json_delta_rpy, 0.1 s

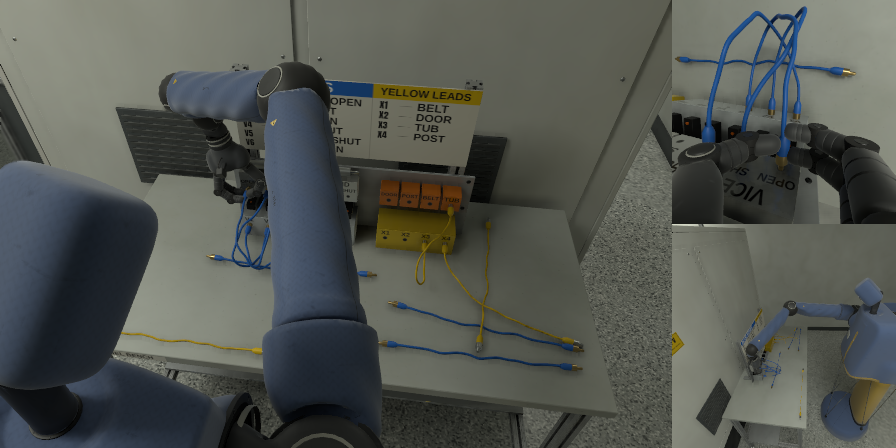R 886 114 145, -1 -24 -97, -5 97 -24, 4, tips 0 -15 157, 15 9 161, -15 14 160. Base. Camera -105 -270 1073, 70 10 -71, 14 -99 0

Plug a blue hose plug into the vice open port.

{"arm": {"grip": 0.00}}
